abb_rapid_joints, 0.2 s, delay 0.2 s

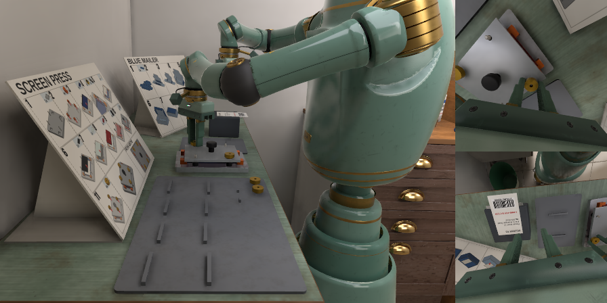R joints 75 72 -65 133 126 -119 92, 360 -299 162, 0 0 -100, -13 99 0, 40. L joints 74 -3 -80 74 102 -114 -28, 461 -75 53, -1 0 -100, 65 -76 0, 26. Torso joints 302. Base. Camera 429 876 334, -6 -95 -31, -100 5 5
T_ROB_R: MoveAbsJ [74.6,72.0,-65.4,133.2,125.9,-118.6,91.8], vmax, fine, tool0;
T_ROB_R: g_MoveTo 40.1;
T_ROB_L: MoveAbsJ [74.3,-3.0,-80.2,74.2,101.7,-114.1,-27.7], vmax, fine, tool0;
T_ROB_L: g_MoveTo 25.5;
Set_torso [301.7];
Set_base [0.0,0.0,0.0];

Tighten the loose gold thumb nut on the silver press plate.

T_ROB_R: MoveAbsJ [74.6,71.9,-65.5,133.2,126.0,-118.6,91.9], vmax, fine, tool0;
T_ROB_L: MoveAbsJ [74.2,-2.9,-80.1,74.5,101.4,-114.7,-32.3], vmax, fine, tool0;
T_ROB_L: g_MoveTo 18.0;
Set_base [0.1,0.0,0.0];
